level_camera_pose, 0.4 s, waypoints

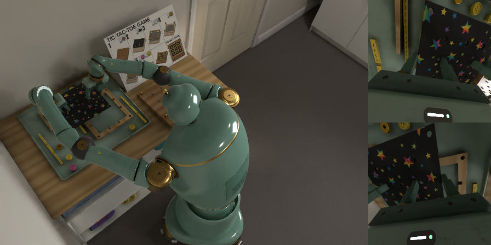R -372 1302 957, -24 97 -8, 72 23 65, 58. L -505 1303 841, 11 97 23, 75 -23 62, 57. Base. Camera 1386, 5 85 53, 100 -5 0
R407826489476597492572523565058 L374826460511597523575477562057 B500500500

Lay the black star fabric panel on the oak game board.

R407825489475597491572524566057 L375825461512596524575476561056 B493489500
